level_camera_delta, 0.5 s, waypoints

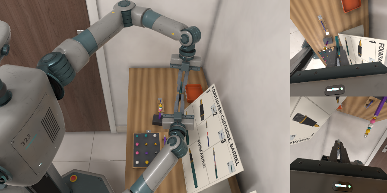R 167 753 684, 16 1 99, -97 16 16, 9. L 175 744 734, -3 98 -18, 99 0 -16, 11. Base. Camera 978, 1 74 68, 100 -1 0

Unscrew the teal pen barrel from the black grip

R500499500478499357491 L500502501501500500489 B500500500
